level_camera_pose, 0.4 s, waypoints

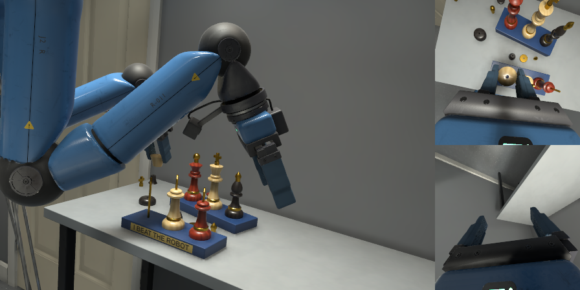R 110 186 661, 45 89 7, -10 -3 99, 94. L -128 264 1127, 22 88 42, 88 0 -47, 38. Base. Camera 467, 2 19 98, 99 -10 0
R528547415545589507490497599094 L468566532522588542588500453038 B500500500

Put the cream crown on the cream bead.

L481563521524588540586500449029
